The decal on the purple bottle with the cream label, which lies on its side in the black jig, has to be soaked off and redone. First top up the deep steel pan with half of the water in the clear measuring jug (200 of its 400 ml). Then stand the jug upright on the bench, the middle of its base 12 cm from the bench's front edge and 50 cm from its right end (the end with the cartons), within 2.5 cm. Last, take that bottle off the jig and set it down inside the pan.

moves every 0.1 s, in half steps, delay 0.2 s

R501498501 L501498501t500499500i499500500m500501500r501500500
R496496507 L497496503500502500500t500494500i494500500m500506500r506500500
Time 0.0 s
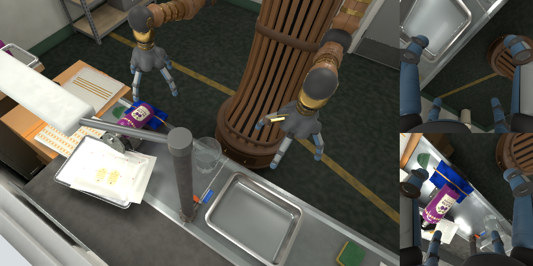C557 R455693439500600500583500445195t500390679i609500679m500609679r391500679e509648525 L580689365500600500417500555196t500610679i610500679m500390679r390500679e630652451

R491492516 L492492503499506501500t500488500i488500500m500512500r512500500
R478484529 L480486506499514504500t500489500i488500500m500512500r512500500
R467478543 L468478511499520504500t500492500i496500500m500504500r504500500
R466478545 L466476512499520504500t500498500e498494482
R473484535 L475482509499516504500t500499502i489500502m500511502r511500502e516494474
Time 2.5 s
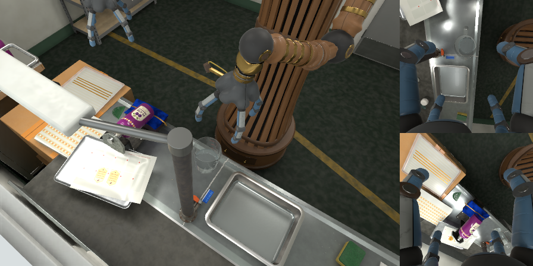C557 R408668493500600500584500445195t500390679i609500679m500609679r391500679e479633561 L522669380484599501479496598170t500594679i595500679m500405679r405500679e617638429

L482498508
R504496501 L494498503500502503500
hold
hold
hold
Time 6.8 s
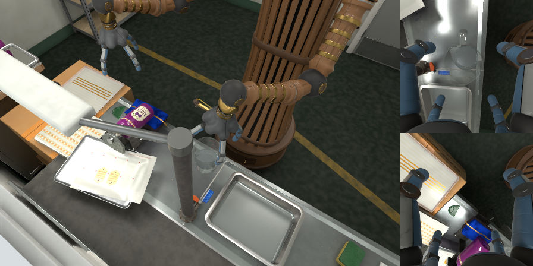C557 R408712494500600500583500445195t500390679i609500679m500609679r391500679e478677562 L516715381483598501481496598168t500593679i594500679m500406679r406500679e614682428

L490542496t500498500i495500500m500505500r505500500
L491554497501498501500i496500500m500504500r504500500
L494560497501498501500t500499500i496500500m500504500r504500500
L499560499t500497500
L501556501t500499500i496500500m500504500r504500500
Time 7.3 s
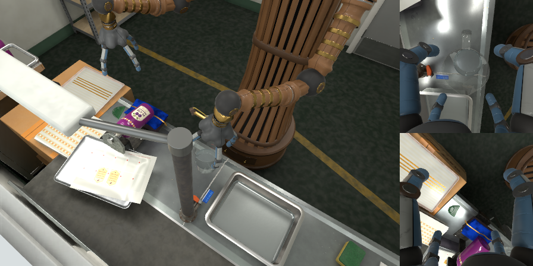C557 R408712494500600500583500445195t500390679i609500679m500609679r391500679e478677562 L513728380483599502478494597153t500587679i585500679m500415679r415500679e613682430

L504546501t500493501i487500501m500513501r513500501
L504536501t500499500i498500500m500502500r502500500
L503522503t500499500i504500500m500496500r496500500
L503512503
hold
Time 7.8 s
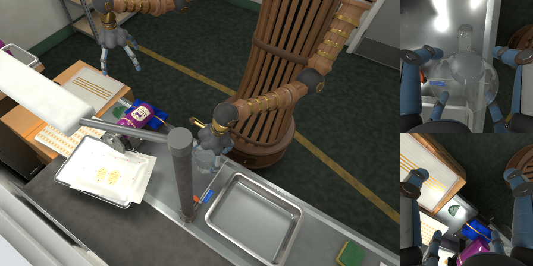C557 R408712494500600500583500445195t500390679i609500679m500609679r391500679e478677562 L513740380483599502478495597144t500584679i580500679m500420679r420500679e614684433

hold
hold
Lt500493500i494500500m500506500r505500500
Lt500487500i489500500m500511500r511500500
Lt500488500i488500500m500512500r512500500
Li488500500m500512500r512500500
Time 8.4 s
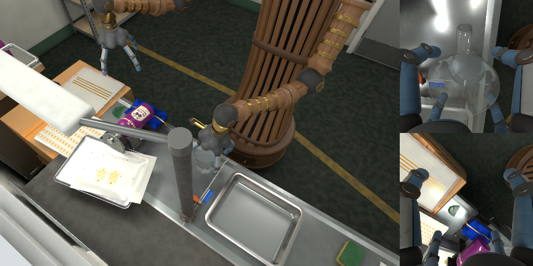C557 R408712494500600500583500445195t500390679i609500679m500609679r391500679e478677562 L513740380483598501478495597136t500577679i578500679m500422679r421500679e614685433

Li488500500m500512500r512500500
Lt500496500i501500500m500512500r512500500
Lt500490500i502500500m500512500r512500500
Lt500488500m500499500r502500500
Lt500499500i499500500m499502500r501500500
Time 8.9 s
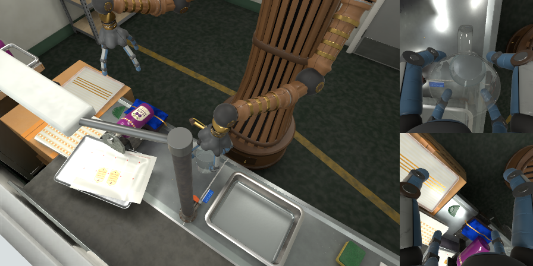C557 R408712494500600500583500445195t500390679i609500679m500609679r391500679e478677562 L513740380483598501478495597111t500566679i571500679m501436679r438500679e614685433

Lt500493498i486500498m499515497r513500497
Lt500486497i474500496m499529494r525500494
Lt500479495i467500493m499536490r533499490
Li469499493m499534490r532499491
Lr531498491
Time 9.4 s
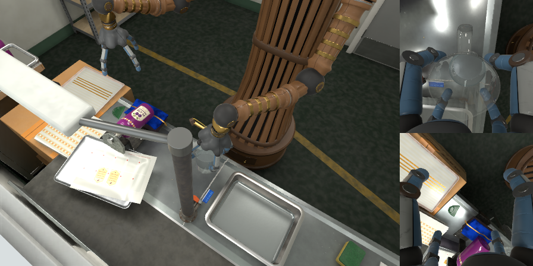C557 R408712494500600500583500445195t500390679i609500679m500609679r391500679e478677562 L513740380483598501478495597108t500564679i568500679m501437679r440501679e614685433

hold
Li469499494m499532491
hold
hold
hold
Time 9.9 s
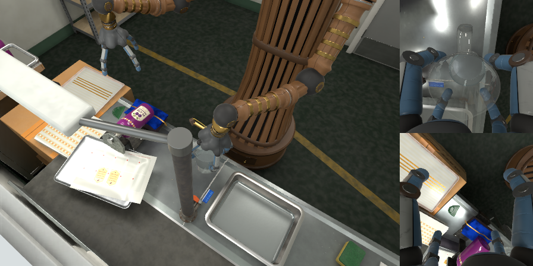C557 R408712494500600500583500445195t500390679i609500679m500609679r391500679e478677562 L513740380483599501478495597107t500564679i568500679m500437679r440501679e614684433

hold
L501496501
hold
Lm499533491r531497491
hold
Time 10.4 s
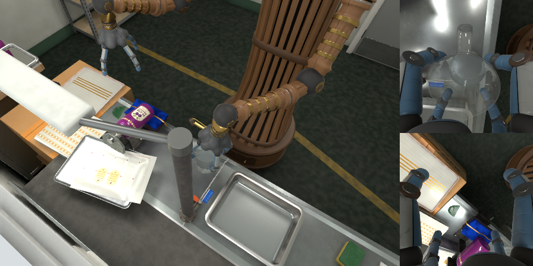C557 R408712494500600500583500445195t500390679i609500679m500609679r391500679e478677562 L513740380483599501478495597107t500564679i568500679m500437679r440501679e614684433

hold
L503486500
L504476501
L508460497499498501500
L515450490501496501500
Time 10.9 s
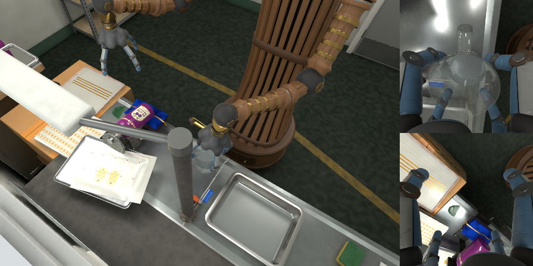C557 R408712494500600500583500445195t500390679i609500679m500609679r391500679e478677562 L513738380483598501478495597107t500564679i568500679m500437679r440501679e614684433

L528440474503492506500i469498494r531496491e509490479
L540440458504488507500e516492477
L551446441506484508500e519494477
L559454429506480511500e522496477
L559458424506478514500e525496480
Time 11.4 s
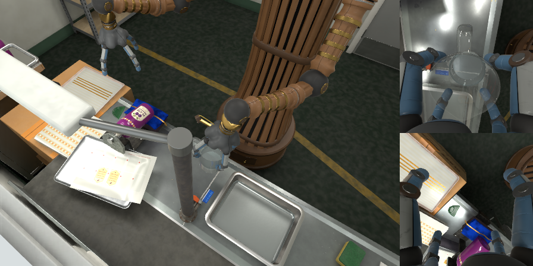C557 R408712494500600500583500445195t500390679i609500679m500609679r391500679e479677562 L521725371478597502470491595107t500564679i568500679m500437679r440501679e618684429

L556464426506480517500e524494481
L546472428506482520500e522496482
L536480427506484525500m499533491r531495491e522496482
L528488427508486530500
L522492430508486532500
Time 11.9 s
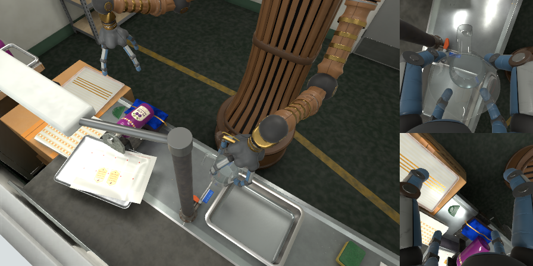C557 R408712494500600500583500445195t500390679i609500679m500609679r391500679e478677562 L533717350460592503455478587107t500563679i568499679m500437679r440501679e626684425

L518496437505486532500
L516498449505490532500
L515502464506492531500
L512506478505494530500
L508508491503498525500
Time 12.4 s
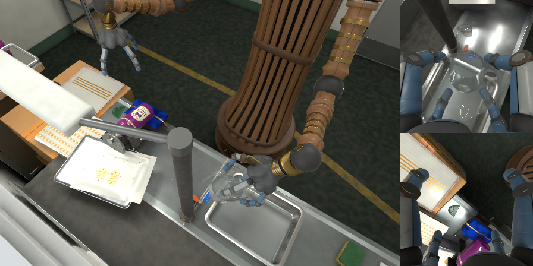C557 R408712494500600500583500445195t500390679i609500679m500609679r391500679e478677562 L537716334435576503456459580107t500563679i568499679m500437679r440500679e630684423

L506506500502500521500
L504504501502500516500
L504502501500498511500i470499494r531494491
hold
hold
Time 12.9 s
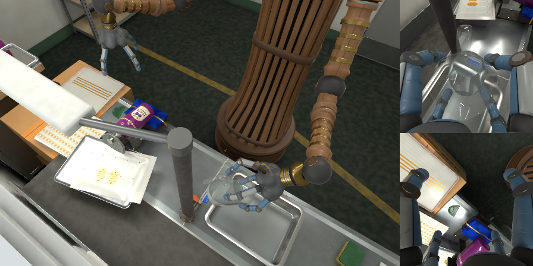C557 R408712494500600500583500445195t500390679i609500679m500609679r391500679e478677562 L537718333423564504463450578107t500563678i568499679m500436679r440500679e632686426

hold
hold
hold
L504496501500500503500
hold
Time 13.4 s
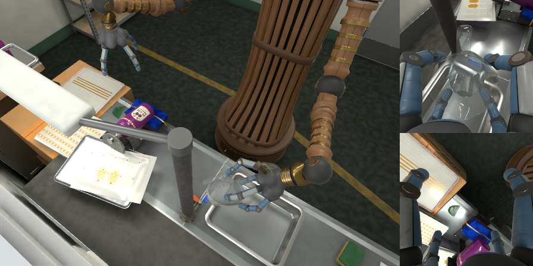C557 R408712494500600500583500445195t500390679i609500679m500609679r391500679e478677562 L537719333423564504462450578107t500563678i568499679m500436679r440499679e633686426

hold
L507504501503502517500
L510512501505502532500
L513514498505500532500
L513512498504498528500
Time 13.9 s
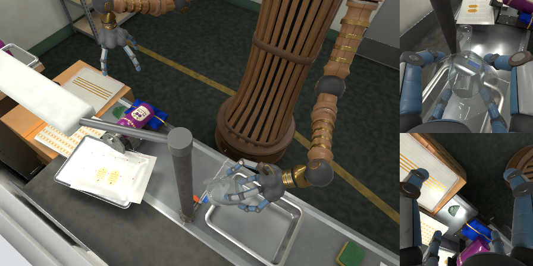C557 R407712494500600500583500445195t500390679i609500679m500609679r391500679e478677562 L537720333416554506470444577107t500562678i568498679m500436679r440499679e634687427

L511510500503498525500
L510512501503500525500
L510510501503500523500
L511512500502500518500
L511508500502500516500
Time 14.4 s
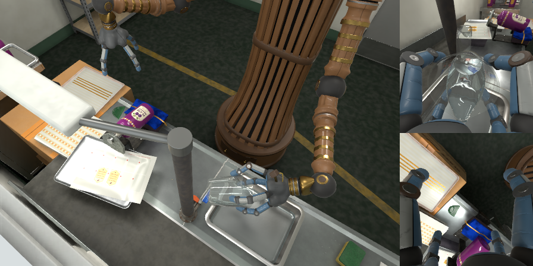C557 R408712494500600500583500445195t500390679i609500679m500609679r391500679e478677562 L539723333406533507483436575107t500562678i568498679m500436679r440499679e635688428

L508506500503500514500t500483496r532494491
L506502500502500510500
L504500501500500506500
hold
hold
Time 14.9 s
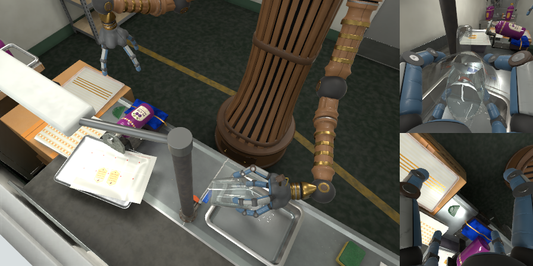C557 R408712494500600500583500445195t500390679i609500679m500609679r391500679e478677562 L540725332403523507490434574107t500562678i568498679m500436679r440499679e635687427

hold
hold
hold
hold
hold
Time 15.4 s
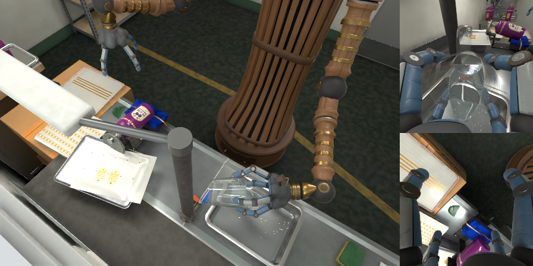C557 R408712494500600500583500445195t500390679i609500679m500609679r391500679e478677562 L540725332403523507490434574107t500562678i568498679m500436679r440499679e635687427

hold
hold
hold
hold
hold
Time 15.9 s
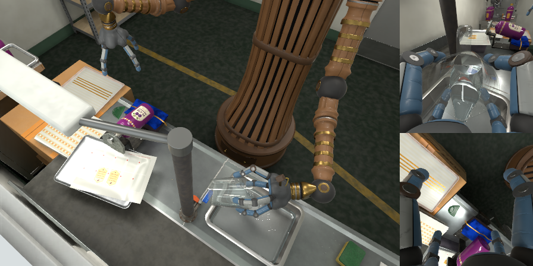C557 R408712494500600500583500445195t500390679i609500679m500609679r391500679e478677562 L540725332403523507490434574107t500562678i568498679m500436679r440499679e635687427

hold
hold
hold
hold
hold
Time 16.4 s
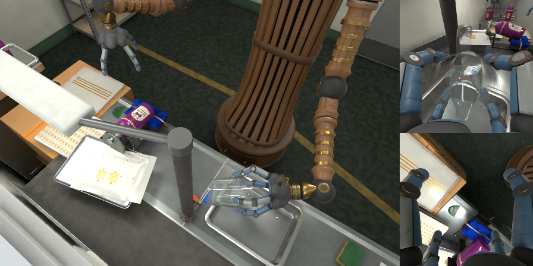C557 R408712494500600500583500445195t500390679i609500679m500609679r391500679e478677562 L540725332403523507490434574107t500562678i568498679m500436679r440499679e635687427

Li471499494
L500492503498500496500
L497486503497500489500
L494480503497500480500
L493474502497500475500
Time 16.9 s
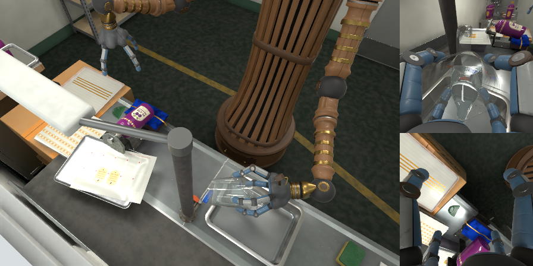C557 R408712494500600500583500445195t500390679i609500679m500609679r391500679e478677562 L539725333404528507487435575107t500562678i568498679m500436679r440499679e635687428

L492472503495500470500
L493474504495500468500
L494478503495500470500
L496482502495500473500
L499484501497500477500
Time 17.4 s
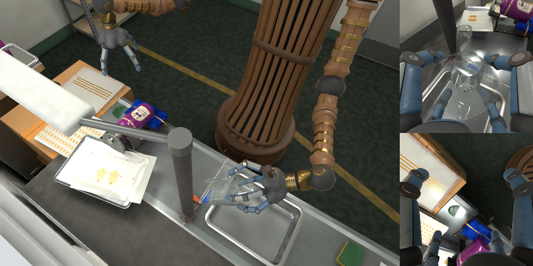C557 R408712494500600500583500445195t500390679i609500679m500609679r391500679e478677562 L537720333416555505469445577107t500562678i568498679m500436679r440499679e634687428

L500486500497500483500
L501492501
Lt499484496i471498494r532493490
hold
hold
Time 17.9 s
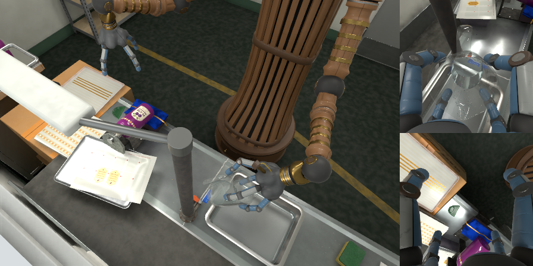C557 R408712494500600500583500445195t500390679i609500679m500609679r391500679e478677562 L537718333425566503461452578107t500562678i568498679m500436679r440499679e632686426

hold
L503496500500500500500
hold
hold
L504494501500500497500
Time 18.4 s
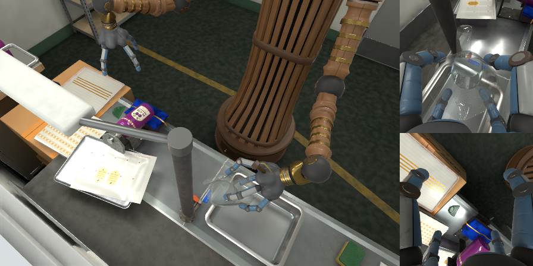C557 R408712494500600500583500445195t500390679i609500679m500609679r391500679e478677562 L537718333425566503461452578107t500562678i568498679m500436679r440498679e632686426

L503492503500500492500
L499488507498500484500
L495486511497500477500
L488486524494500472500e486488486
L483488539493500466500
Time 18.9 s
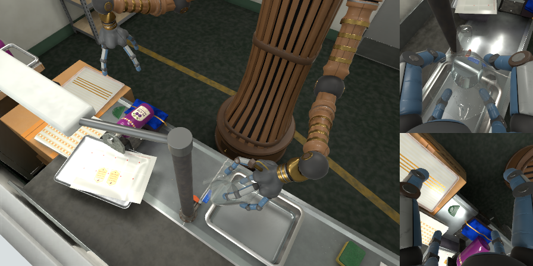C557 R408712494500600500583500445195t500390679i609500679m500609679r391500679e478677562 L536717334433575502456458579107t500562678i568498679m500436679r440498679e630684424

L477492553495500465500
L472494564495502465500
L469498567493502466500
L468500566495500468500
L459506566496500472500t499485497i472497495m499534490
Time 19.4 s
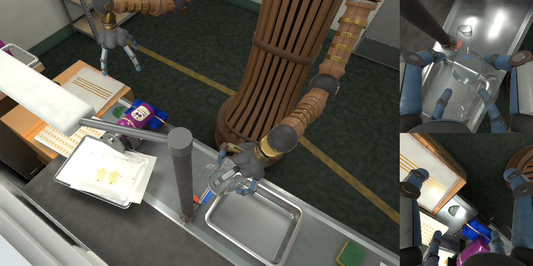C557 R408712494500600500583500445195t500390679i609500679m500609679r391500679e478677562 L530717349462592497445479581107t500562678i568498679m500436679r440498679e623683425

L449510565497500477500
L438516562498500484500
L431520561500500492500
L424524563e455482504
L422526561499500499500e453480505
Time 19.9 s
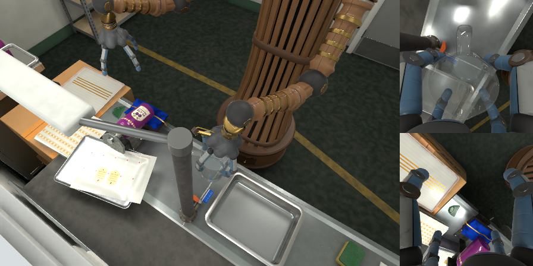C557 R408712494500600500583500445195t500390679i609500679m500609679r391500679e479677562 L514721366481598495442492581107t500562678i569498679m501436679r440498678e611680427

L427526560499500499500e451480508
L431528558499502499500
L442530547
L453536538500500500500
L469536523
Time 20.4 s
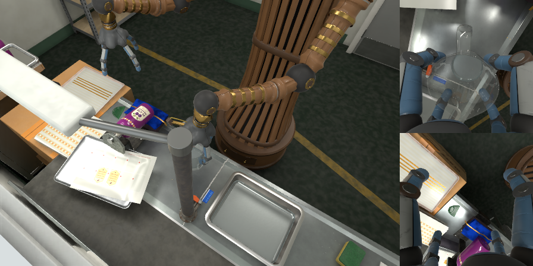C557 R407712494500600500583500445195t500390679i609500679m500609679r391500679e479677562 L494731381484599495442495581107t500562678i569498679m501436679r440498678e599675430

L483532515
L496526507
L500516503
L501508501
L501504501
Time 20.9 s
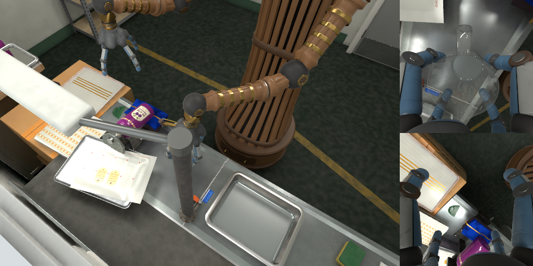C557 R408712494500600500583500445195t500390679i609500679m500609679r391500679e479677562 L488740385484599495442495581107t500562678i569498679m501436679r440498678e595674432

hold
hold
L503500500t499489498i478497497m499526494r524496494
Lt500496500i492499500m500509499r509498499
Lt500501500i501500500m500499500r499500500
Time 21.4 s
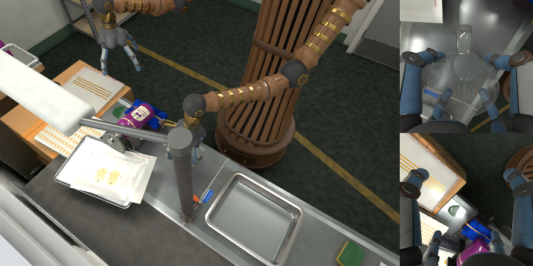C557 R408712494500600500583500445195t500390679i609500679m500609679r391500679e479677562 L488740385484599494442495581107t500562678i569498679m501436679r440498678e595674432

Lt500501500i501500500m500499500r499500500
Lt500502500i501500500m500499500r498500500
Lt500502500i502500500m500498500r498500500
Lt500506500i505500500m500495500r493500500
Lt500511500i510501500m500489500r485501500
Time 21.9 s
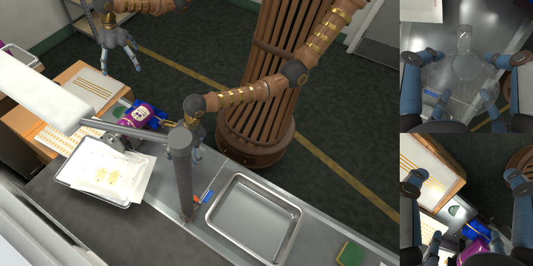C557 R408712494500600500583500445195t500390679i609500679m500609679r391500679e479677562 L488741385484599495442495581113t500565679i571498679m501433679r437499679e595674432

Lt500515500i514501500m499486500r482501500
L504498501t500512500m499489500r486501500
Li504501500
Lt500502500i499501500
L501496501i497501500
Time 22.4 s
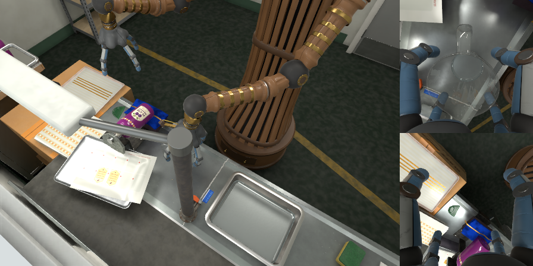C557 R408712494500600500583500445195t500390679i609500679m500609679r391500679e479677562 L488741385484599495442495581145t500582679i585499679m500418679r418500679e595674432

L501488501
L503476503
L503458503
L502440504501496501500
L496422507502490504500
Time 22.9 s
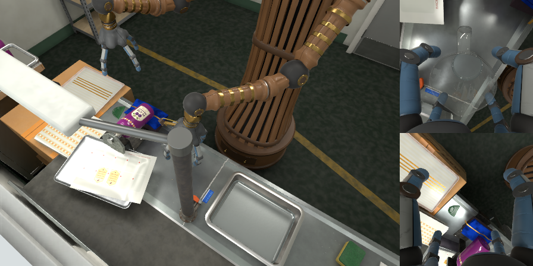C557 R408712494500600500583500445195t500390679i609500679m500609679r391500679e479677562 L488736386484598495442495581145t500582679i583500679m500418679r417500679e595674432

L492414512503486506500
L485420516506480508500e486486492
L478432520506476511500
L474450522506472514500
L468464525506470514500
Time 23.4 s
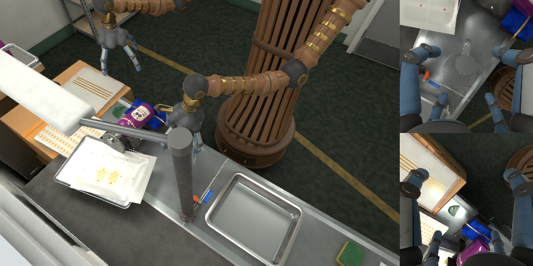C557 R408712494500600500583500445195t500390679i609500679m500609679r391500679e478677562 L484715389477597495430488571145t500582679i583500679m500418679r417500679e594673432

L467474523506470514500
L465478525507470515500
L465482525507470515500
L467482523507470515500
L465482525506470517500
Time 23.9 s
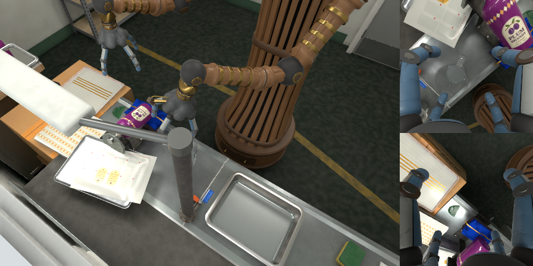C557 R408712494500600500583500445195t500390679i609500679m500609679r391500679e478677562 L473708395466594493416473546146t500582679i583500679m500418679r417500679e590674437

L464484526505470515500
L458490529505470515500
L454496528506470517500
L450502530505470515500
L447504530505470515500e476490519
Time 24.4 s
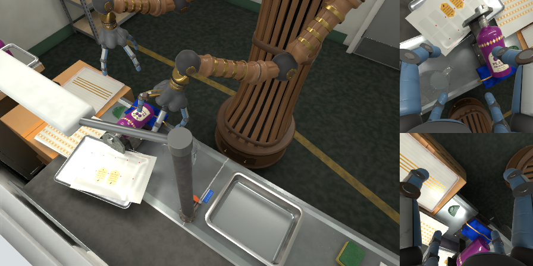C557 R408712494500600500583500445195t500390679i609500679m500609679r391500679e479677562 L461705402456589487411458518146t500582679i583500679m500418679r417500679e586674444

L446504531506470517500e474488525
L447506530506470517500e466490545
L454504525503474514500e459492566
L464502521502480510500e457490580
L474502519502484507500e461486576
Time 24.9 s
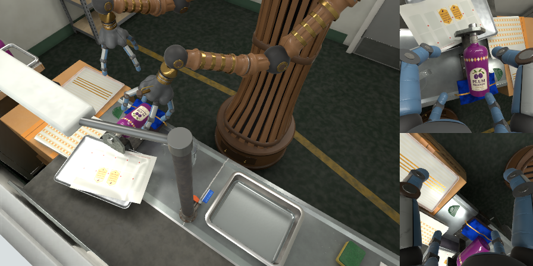C557 R408712494500600500583500445195t500390679i609500679m500609679r391500679e479677562 L445706409449583478416446490146t500583679i583500679m500418679r417500679e578672455

L483502515500488506500e470486560
L492502509499494504500e481490540
Le489492517
L503498500499498501500
L503498500
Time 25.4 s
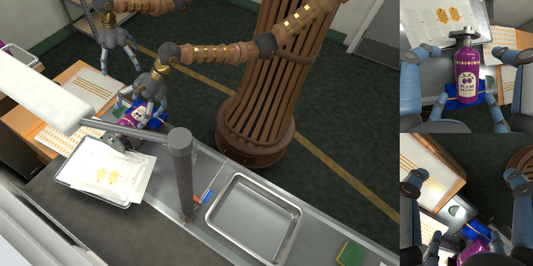C557 R408712494500600500583500445195t500390679i609500679m500609679r391500679e479677562 L440707412447581475420443482146t500583679i583500679m500418679r417500679e572670469

hold
L501500501
L497506500
L490518499
L483530498
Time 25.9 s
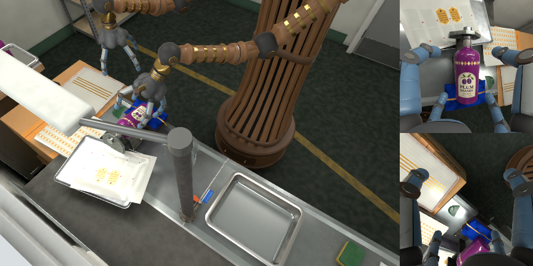C557 R408712494500600500583500445195t500390679i609500679m500609679r391500679e479677562 L439708412447581474420443481146t500583679i583500679m500418679r417500679e572670469

L479538496e476474496
L476546496e472470498
L474548498e470466497
L479544496e470464494
L483536498e472464492
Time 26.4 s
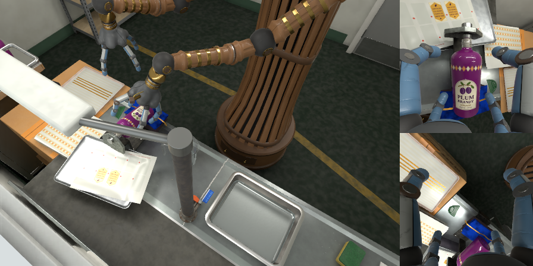C557 R408712494500600500583500445195t500390679i609500679m500609679r391500679e479677562 L432720411448581474420443481146t500583679i583500679m500418679r417500679e566664468

L489530500e476468491
L493520502e480472492
L497510500e484478493
L499502501e487482493
Le491486492
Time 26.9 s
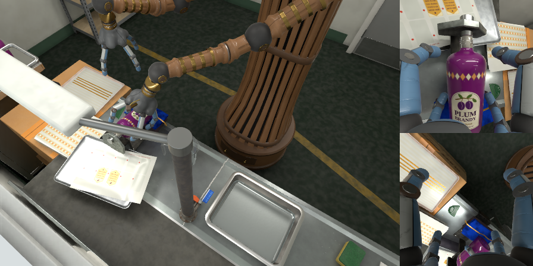C557 R408712494500600500583500445195t500390679i609500679m500609679r391500679e479677562 L428728410447581474420442481146t500583679i583500679m500418679r417500679e562658467

L504498501
hold
hold
hold
hold
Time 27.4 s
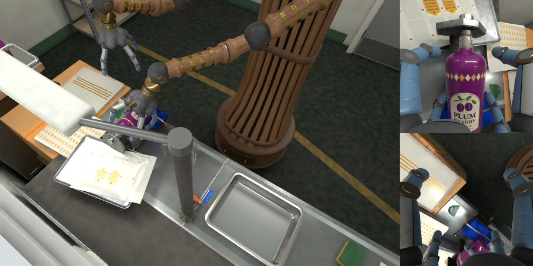C557 R408712494500600500583500445195t500390679i609500679m500609679r391500679e479677562 L428729410447581474420442481146t500583679i583500679m500418679r417500679e562658467

L506496500
hold
hold
hold
Lt500495500i496500500m500505500r505500500
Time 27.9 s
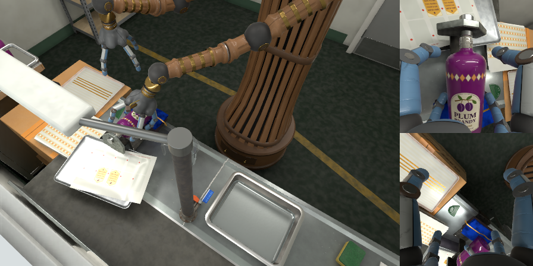C557 R408712494500600500583500445195t500390679i609500679m500609679r391500679e479677562 L428729410447581474420442481146t500583679i583500679m500418679r417500679e562658467

Lt500490500i490500500m500510500r511500500
Lt500489500i489500500m500512500r512500500
Lt500492500i489500500m500512500r512500500
Li488500500m500512500r512500500
Lt500494500i488500500m500499500r512500500
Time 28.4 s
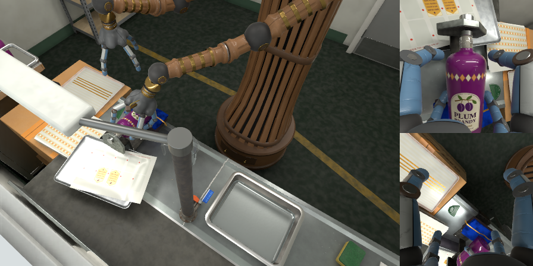C557 R408712494500600500583500445195t500390679i609500679m500609679r391500679e479677562 L428729410447581474420442481123t500571679i572500679m500429679r430500679e562658467

L504496501t500489500i488500500m500498500r499500500
Lt500488500i500500499
Lt500500499i498501499m500502500r502500500
Lt500495498i488502497m500515498r514500498
Lt500487497i475502495m500527495r526500495
